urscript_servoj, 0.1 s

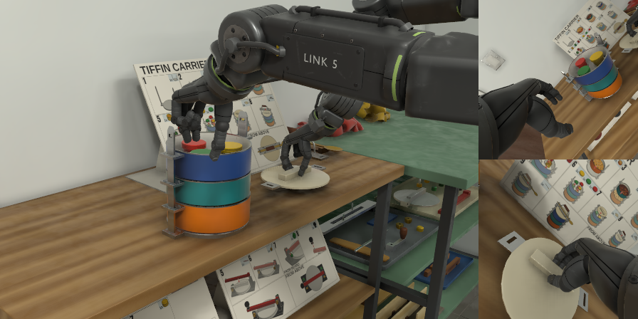R joints 87 41 -130 115 31 -73 128, 465 -210 39, 0 0 -100, 87 -49 0, 16, tips 13 25 104, 20 53 105, 4 54 105, -8 34 48, -18 34 44. L joints 55 64 -57 102 85 -47 -11, 557 247 214, 15 -13 -98, -74 65 -19, 46, tips 13 -10 105, 20 -69 105, 6 -69 105, -8 -34 56, -18 -33 50. Torso joints 790. Base. Camera 366 941 414, 19 -94 -29, -98 -21 3
servoj([1.5148, 0.7237, -2.2666, 2.0038, 0.5359, -1.2711, 2.2339]) # right
rq_move(204) # right
set_thumb([0.013, 0.025, 0.104]) # right
set_index([0.020, 0.053, 0.105]) # right
set_middle([0.004, 0.054, 0.105]) # right
set_ring([-0.008, 0.034, 0.048]) # right
set_little([-0.018, 0.034, 0.044]) # right
servoj([0.9676, 1.1244, -0.9912, 1.7858, 1.4788, -0.8139, -0.1996]) # left
rq_move(109) # left
set_thumb([0.013, -0.010, 0.105]) # left
set_index([0.020, -0.069, 0.105]) # left
set_middle([0.006, -0.069, 0.105]) # left
set_ring([-0.008, -0.034, 0.056]) # left
set_little([-0.018, -0.033, 0.050]) # left
set_torso([0.790])
set_base([0.000, 0.000, 0.0000])

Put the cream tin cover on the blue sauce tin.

servoj([1.5378, 0.7290, -2.2733, 2.0229, 0.5500, -1.2770, 2.2317]) # right
rq_move(250) # right
set_thumb([0.016, 0.054, 0.091]) # right
set_index([0.017, 0.036, 0.098]) # right
set_middle([0.005, 0.040, 0.099]) # right
servoj([0.9662, 1.1243, -0.9918, 1.7857, 1.4779, -0.8121, -0.1998]) # left
set_little([-0.017, -0.033, 0.050]) # left
set_base([0.000, 0.000, 0.0003])
